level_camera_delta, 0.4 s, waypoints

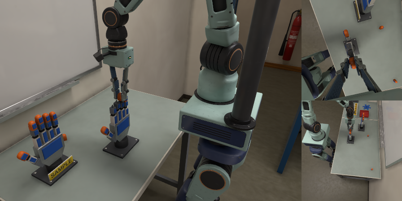R -112 401 776, 0 100 0, -88 0 47, 21. Base. Camera 644, 0 48 88, 100 -1 0

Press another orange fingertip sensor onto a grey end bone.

R500510500500500500479 B500500500
